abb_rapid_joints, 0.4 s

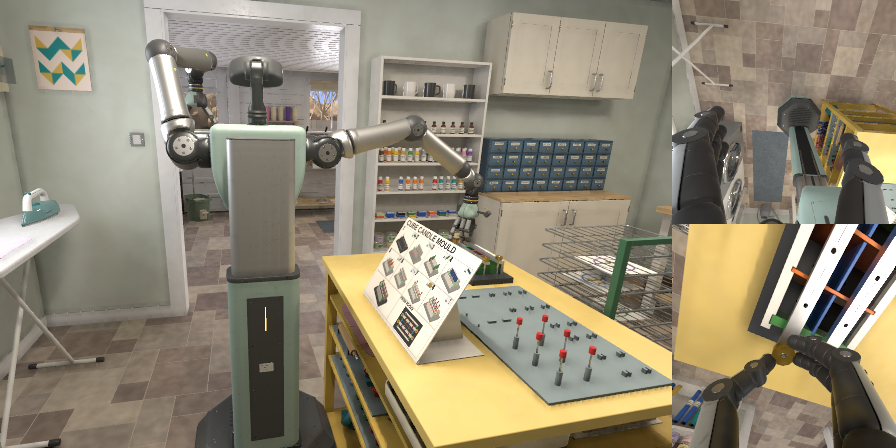R joints -1 110 -84 60 -9 51 -33, 88 -863 947, -2 2 -100, -47 88 3, 18, tips 0 -18 144, 23 13 145, 0 17 146, -23 86 141. L joints 159 15 -144 84 -83 66 -142, 506 225 1360, 0 0 -100, 0 -100 0, 126, tips 0 76 145, 23 -74 147, 0 -74 147, -23 -74 147. Torso joints 786. Base. Camera -1354 72 1432, 94 -24 -26, -24 -97 3
T_ROB_R: MoveAbsJ [-0.5,109.8,-84.2,60.0,-8.9,50.8,-32.9], vmax, fine, tool0;
T_ROB_R: g_MoveTo 17.9;
T_ROB_R: Set_thumb [0.0,-18.4,144.0];
T_ROB_R: Set_index [23.0,12.5,144.9];
T_ROB_R: Set_middle [0.0,17.3,145.7];
T_ROB_R: Set_ring [-23.0,85.6,141.4];
T_ROB_L: MoveAbsJ [159.3,15.4,-144.3,84.0,-83.4,65.7,-141.8], vmax, fine, tool0;
T_ROB_L: g_MoveTo 126.1;
T_ROB_L: Set_thumb [0.0,75.7,144.9];
T_ROB_L: Set_index [23.0,-74.1,146.5];
T_ROB_L: Set_middle [0.0,-74.1,146.5];
T_ROB_L: Set_ring [-23.0,-74.1,146.5];
Set_torso [785.6];
Set_base [0.0,0.0,0.0];

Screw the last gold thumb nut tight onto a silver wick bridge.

T_ROB_R: MoveAbsJ [11.9,106.3,-84.0,53.6,-29.5,51.0,4.3], vmax, fine, tool0;
T_ROB_R: g_MoveTo 2.8;
T_ROB_R: Set_thumb [0.0,-10.8,141.1];
T_ROB_R: Set_index [23.0,9.3,144.0];
T_ROB_R: Set_middle [0.0,9.2,143.7];
T_ROB_R: Set_ring [-23.0,79.3,144.6];
Set_base [0.1,-0.1,0.0];
